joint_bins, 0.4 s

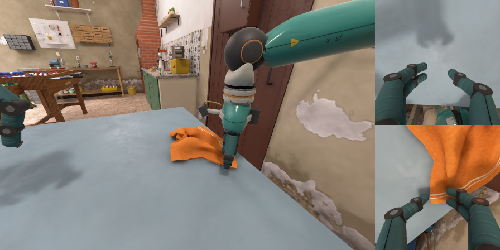R joints 68 67 -72 114 -103 79 -74, 405 -240 26, 2 -3 -100, 73 -68 3, 35, tips 0 -27 145, 12 25 147, -12 25 147. L joints 99 61 -87 106 -81 78 -26, 444 164 148, 0 0 -100, 0 -100 0, 40, tips 0 29 145, 12 -28 147, -12 -28 147. Torso joints 482. Base. Head -23 26. Camera 193 -36 248, 83 -35 -44, -39 -92 0

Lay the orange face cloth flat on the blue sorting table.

127 127 127 127 126 127 129 71 128 128 128 128 128 128 128 128 128 128 128 128 128 128 128 128 81 128 128 128 128 128 128 128 128 128 128 128 128 128 128 128
